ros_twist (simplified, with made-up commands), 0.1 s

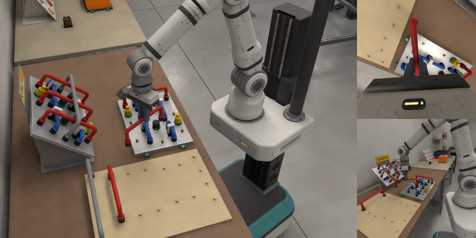R 495 -90 133, 0 1 -100, 22 -97 -1, 12. Base. Camera 1025 784 978, -47 -60 -64, -79 62 0

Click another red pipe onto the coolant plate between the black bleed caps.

twist: {linear: {x: -0.127, y: -0.123, z: -0.009}, angular: {x: 0.00, y: -0.03, z: -0.64}}
gripper: {position: 0.000}
cmd_vel: {linear: {x: 0.000, y: 0.000}, angular: {z: 0.00}}
